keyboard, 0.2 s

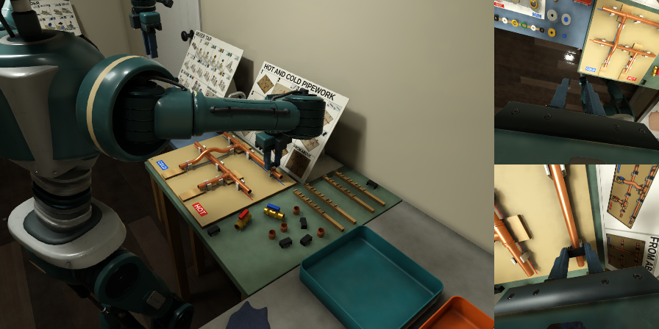R 86 627 891, 0 100 0, 82 0 57, 30. L -296 320 1059, 0 100 0, 57 0 -82, 30. Base. Camera 683, 0 58 82, 100 -1 0

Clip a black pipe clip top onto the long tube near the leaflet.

R> f3 x30
